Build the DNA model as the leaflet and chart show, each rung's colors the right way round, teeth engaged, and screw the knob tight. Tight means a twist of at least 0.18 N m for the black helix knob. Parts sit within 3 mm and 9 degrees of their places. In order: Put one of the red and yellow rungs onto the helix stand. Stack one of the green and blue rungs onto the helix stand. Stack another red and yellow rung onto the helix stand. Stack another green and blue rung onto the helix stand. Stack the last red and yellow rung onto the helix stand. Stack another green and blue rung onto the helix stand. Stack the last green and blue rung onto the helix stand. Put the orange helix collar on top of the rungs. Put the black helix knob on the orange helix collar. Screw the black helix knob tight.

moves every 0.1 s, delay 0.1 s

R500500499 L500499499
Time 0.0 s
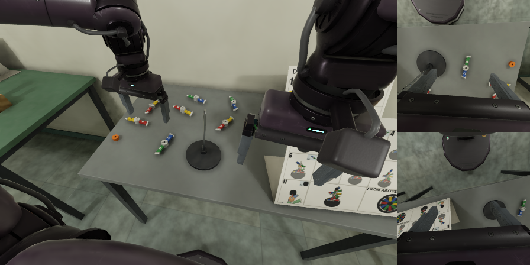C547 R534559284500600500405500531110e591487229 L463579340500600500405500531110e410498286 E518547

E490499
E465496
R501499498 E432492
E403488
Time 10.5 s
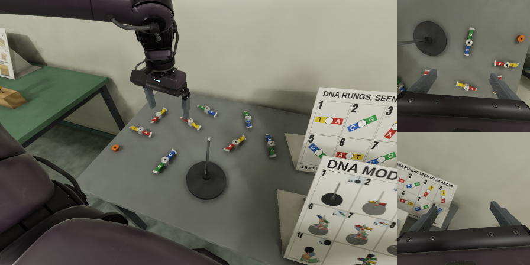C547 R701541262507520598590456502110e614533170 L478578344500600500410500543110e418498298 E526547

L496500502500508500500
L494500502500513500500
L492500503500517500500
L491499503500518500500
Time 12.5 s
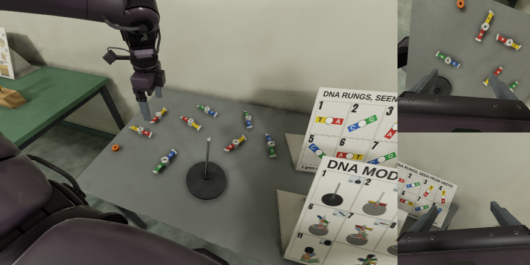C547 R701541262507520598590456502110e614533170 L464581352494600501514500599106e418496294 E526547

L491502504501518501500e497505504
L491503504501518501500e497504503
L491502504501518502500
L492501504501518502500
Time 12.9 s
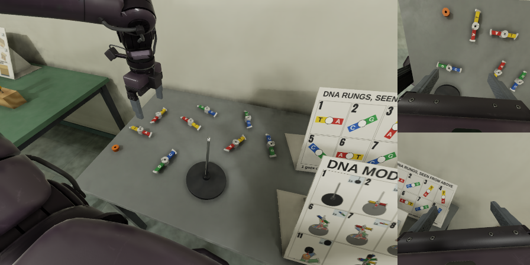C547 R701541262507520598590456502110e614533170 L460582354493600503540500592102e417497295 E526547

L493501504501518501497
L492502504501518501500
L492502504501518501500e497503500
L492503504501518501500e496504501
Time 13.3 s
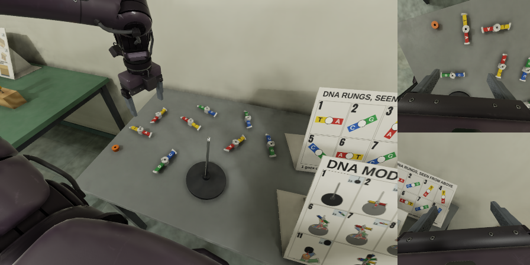C547 R701541262507520598590456502110e614533170 L457582356492599506564500577099e417496294 E526547

L492503505502517501497e496501499
L492502505502517501500e497500498
L493502504502518501500e494504500
L493502504502518501500e493505500
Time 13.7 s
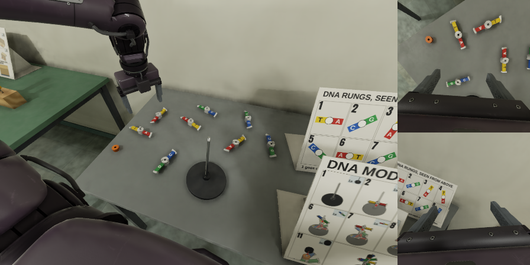C547 R701541262507520598590456502110e614533170 L454584358493599510582500557096e414497293 E526547

L493502504502518501500
L493503504502518501500
L493503504502518501496e491507499
L493503504502518500500
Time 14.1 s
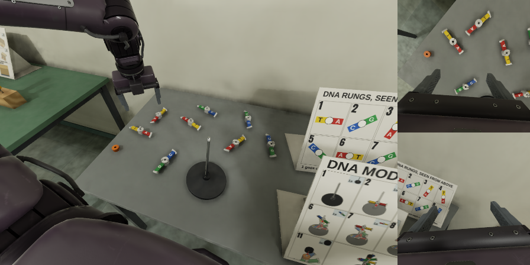C547 R701541262507520598590456502110e614533170 L452585360495599515595500532096e411498291 E526547

L493503504502516500500
L495501503501510500500
hold
hold
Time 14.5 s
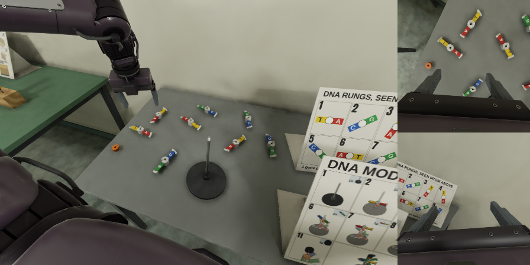C547 R701540262507520598590456502110e615533170 L450586362498598518599500513092e408501290 E526547

L499500499
hold
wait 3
L498500499
L497500499
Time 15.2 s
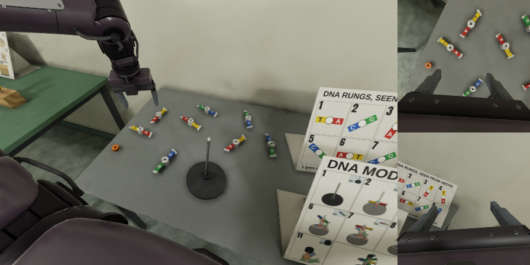C547 R701541262507520598590456502110e615533170 L450586362498598518599500513092e408501290 E526547

hold
hold
hold
L498501500501504500500
L497504502503508500497
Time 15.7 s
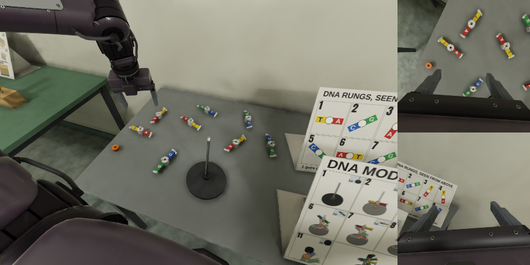C547 R701541262507520598590456502110e615533170 L450586362498598518599500513092e407501290 E526547

L495507503504512500500
L494508504504515500500
L494509505504517500500
L495509505504517499496
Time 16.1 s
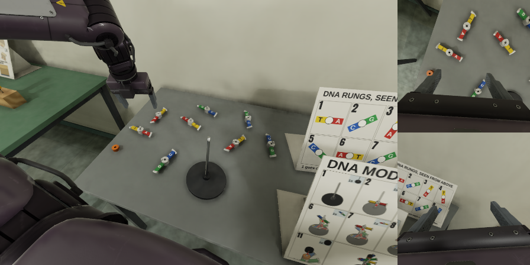C547 R701541262507520598590456502110e615533170 L448588363501597523600500496090e404503289 E526547

L495509505505517499500
L494509504505517499500
L494509504504517498500
L494509504504517498496
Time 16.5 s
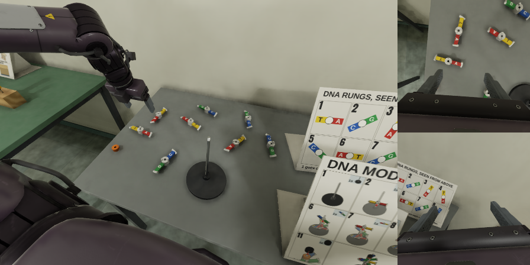C547 R701541262507520598590456502110e615533170 L447592366508596528595500470086e399507286 E526547

L495509504504517498500
L495509504504517498500
L495509504504517497500
L495509504504516497496
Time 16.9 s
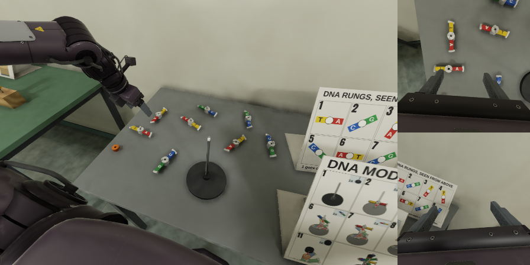C547 R701541262507520598590456502110e615533170 L445597368519594530584500446082e394512284 E526547

L495509503503516497500
L496509503503517497500
L496508503503517496500
L496508503503517496496
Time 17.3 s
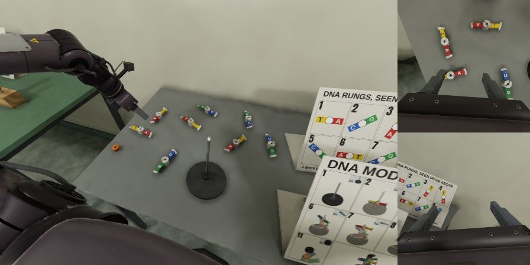C547 R701541262507520598590456502110e615533170 L443601370530591528568500427078e392515283 E526547

L495509503503517496500
L494509502502517496500
L495509502502517496500
L496509502502517496496
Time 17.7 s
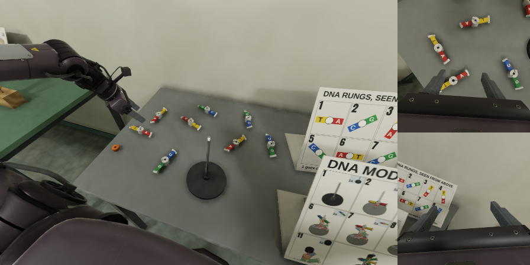C547 R701541262507520598590456502110e615533170 L442605371542588522546500411074e391518285 E526547

L495509501501516496500
L495508501501517496500
L495509501501517496500
L495509502501517495496
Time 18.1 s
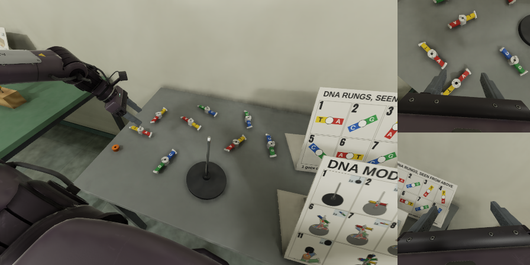C547 R701541262507520598590456502110e615533170 L440609372552585511522500402070e392520290 E526547

L495509502500517495500
L494509501500517496500
L494508501500516496500
L494508501500516496496
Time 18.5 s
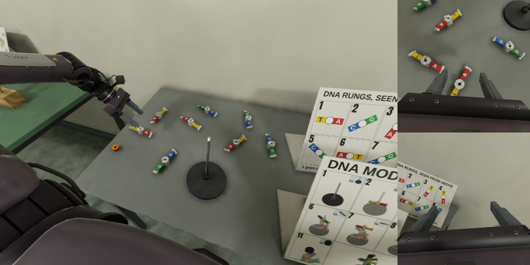C547 R701540262507520598590456502110e615533170 L438613373559581497496499400066e397522299 E526547

L494509501499517496500
L495509500499517496500
L495507500499514496500
L495505500499511497500
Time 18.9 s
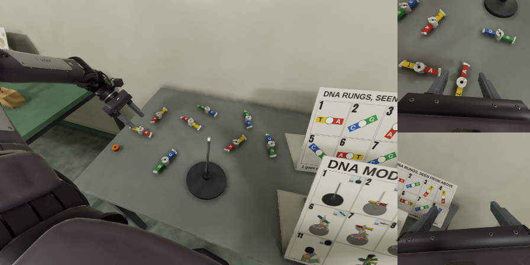C547 R701540262507520598590456502110e615533170 L436617373561577480470499405062e404525309 E526547

L496504499499509497500
L497503499500506498497
L498501499500503499497
L500499499500501500497
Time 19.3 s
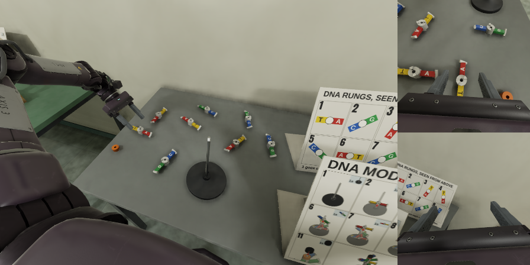C547 R701540262507520598590456502110e615533169 L435619373560574471457499410062e408528314 E526547

L500499499500500500497
hold
L499500499
hold
hold
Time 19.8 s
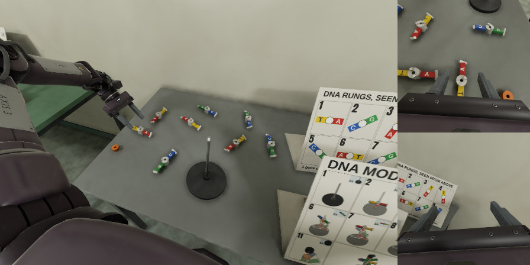C547 R701540262507520598590456502110e615533169 L435619373560574470456500410059e409529314 E526547

hold
L499503500
L499507500
L500511500
L500515500
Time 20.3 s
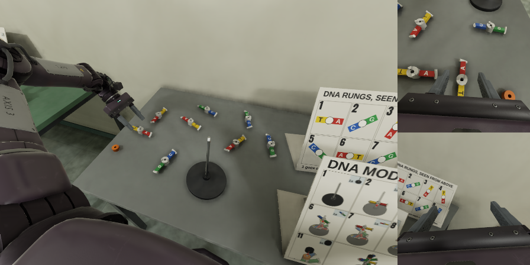C547 R701540262507520598590456502110e615533170 L435621374560574470456499410059e409530315 E526547

L500516499
L500516499
L500513499
L500511499
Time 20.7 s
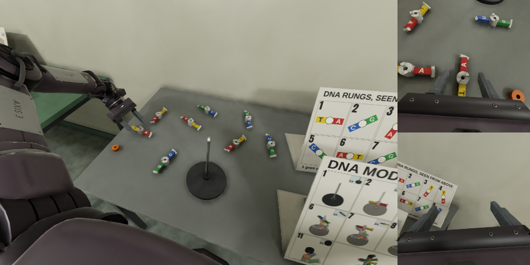C547 R701540262507520598590456502110e615533169 L435628374560574470456499410059e409534317 E526547

L500508500
L500506500
hold
hold
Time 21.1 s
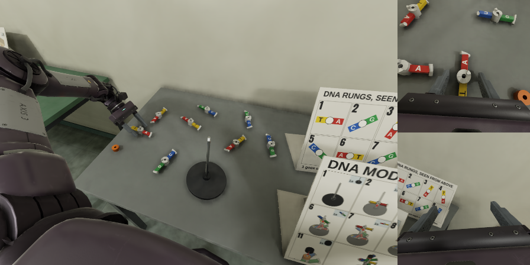C547 R701540262507520598590456502110e615533169 L435632374560574470456499410059e410537318 E526547

L499499499500500500495
hold
hold
hold
L500500499501500500495
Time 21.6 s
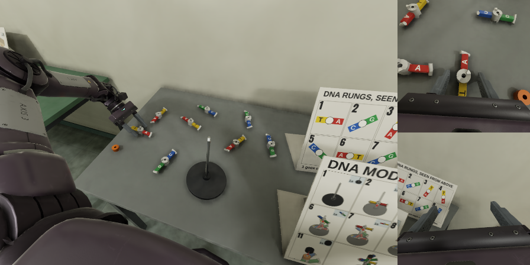C547 R701540262507520598590456502110e615533169 L435632374560574470456499410054e410537318 E526547

L500500499501500500495
L499499499500500500495
L499499499500500500495
L499499499500500500495
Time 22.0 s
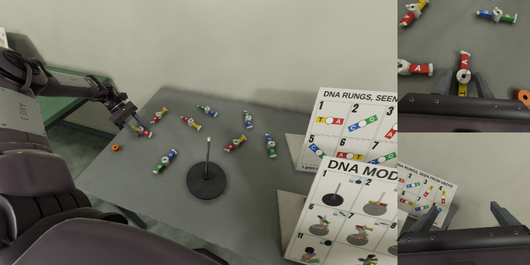C547 R701540262507520598590456502110e615533169 L435632374560574471456500410044e409537318 E526547

L499499499500500500495
L499499500500500500495
L500500500500500500495
L500500499500500500495
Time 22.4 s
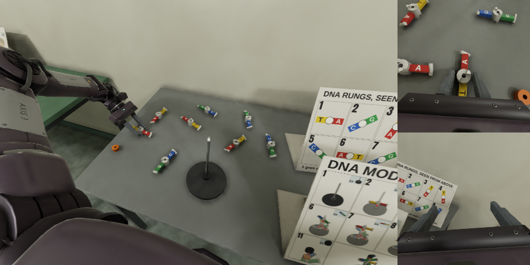C547 R701540262507520598590456502110e615533169 L435632374560574471456500410034e410537318 E526547

L499499499500500500495
L499499499500500500495
L500499499500500500495
hold
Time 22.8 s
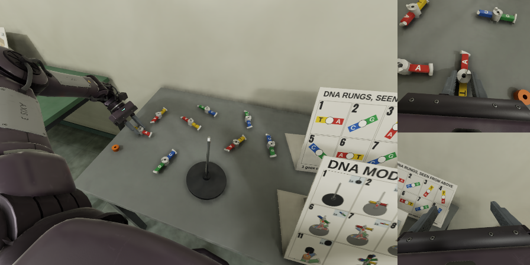C547 R701540262507520598590456502110e615533169 L435632374560574470456499410028e410537318 E526547

hold
L499500499500500500495
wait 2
L499490499
L500480499
L502468499
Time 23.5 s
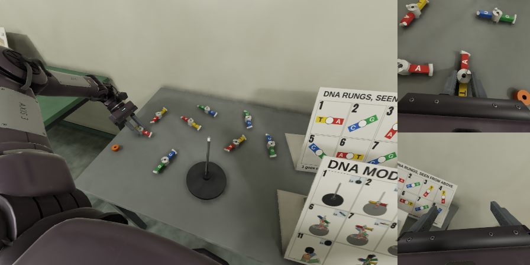C547 R701540262507520598590456502110e615533169 L435630374560574470456499410027e409536317 E526547

L503461497
L507457494
L511459490
L515462487500499499500
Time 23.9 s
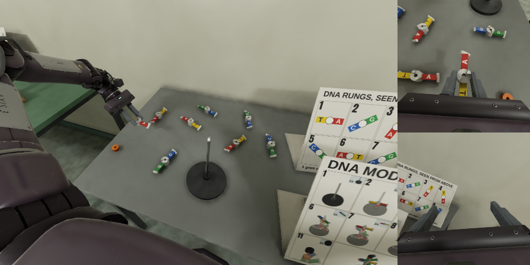C547 R701540262507520598590456502110e615533169 L437615373560575471457500410027e409525313 E526547

L518465484500498499500
L521468481499498500500
L524470481499498500500e493484481
L525472480500498500500e491489480
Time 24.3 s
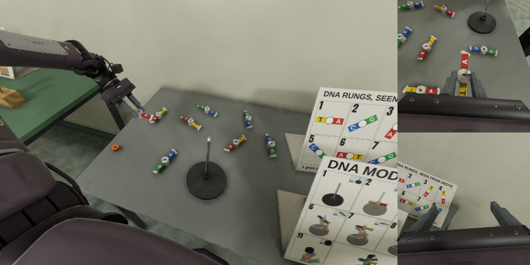C547 R701540262507520598590456502110e615533170 L445599367561574472459500409027e407514303 E526547

L526473479500498500500
L526475477500498500500
L527477476500498499500
L528479476499498499500
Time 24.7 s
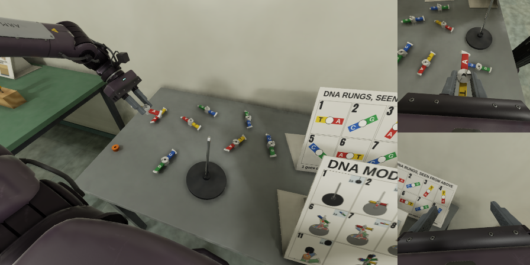C547 R701540262507520598590456502110e615533170 L457588358562575475462500407027e402509293 E526547

L529480477499497500500
L529482476500497500500
L530484475500498499500
L530486475500498499500
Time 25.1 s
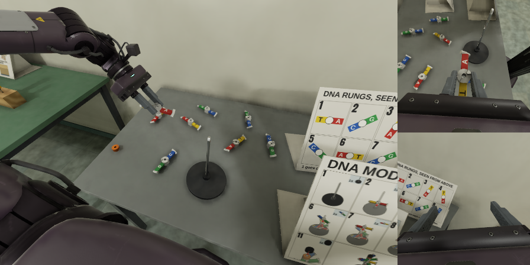C547 R701540262507520598590456502110e615533170 L470579348563575477466499406027e397509286 E526547

L531487475500497500500
L531488475500497500500
L531488475500497499500
L531490474500498499500
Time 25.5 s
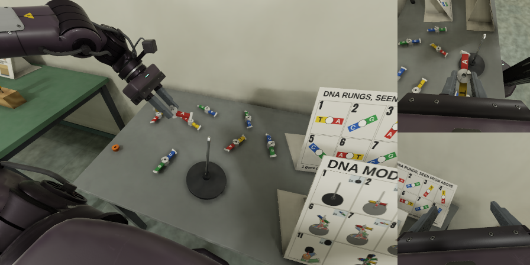C547 R701540262507520598590456502110e615533170 L484574337563575480470499405027e393512283 E526547

L530492474500498499500
L527495477500498500500
L522496482500498500500
L516498486500498499500
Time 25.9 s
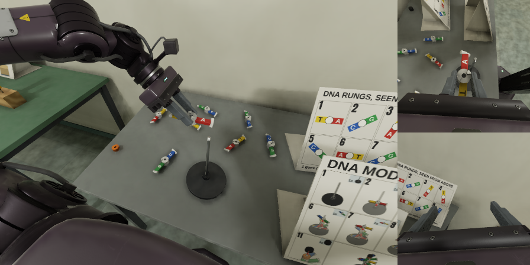C547 R701541262507520598590456502110e615533170 L498570326564575482473500404027e392515284 E526547

L511499490
L505499495
hold
hold
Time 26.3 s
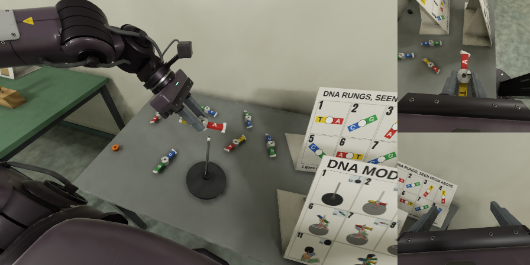C547 R701540262507520598590456502110e614533170 L504570322565574483475500403027e393515286 E526547

hold
L498500499
L499501497
L502502494
L504503492
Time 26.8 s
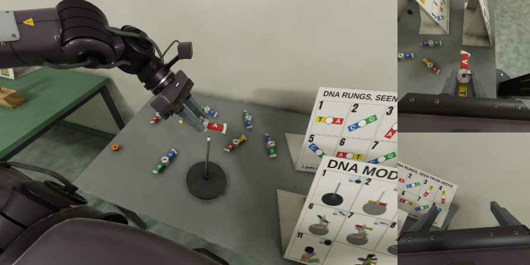C547 R701540262507520598590456502110e615533170 L504570321565574483475500403027e393515286 E526547

L506504490
L505504490
L504503491
L502501494
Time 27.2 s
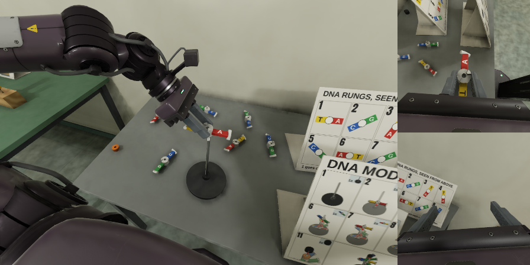C547 R701541262507520598590456502110e614533170 L507572317565574483475500403027e393515287 E526547

hold
hold
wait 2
L500499500
L500500500
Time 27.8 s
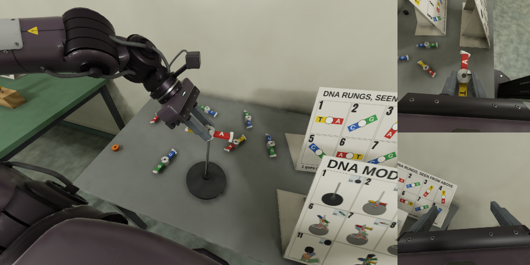C547 R701541262507520598590456502110e615533170 L508572317565574483475500403027e393515287 E526547

hold
hold
L498501500
L498502500
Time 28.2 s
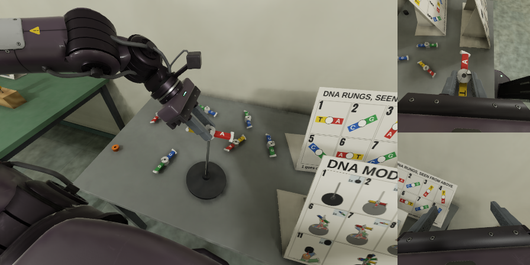C547 R701541262507520598590456502110e614533170 L508572317565574483475500403027e394514287 E526547

L498502500
L499502499
L499503499
L498504500
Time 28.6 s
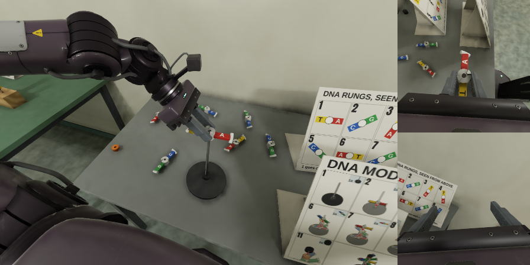C547 R701541262507520598590456502110e615533170 L508574317565574483475500403027e394514288 E526547

L498505500
L499506499
L498499500
hold
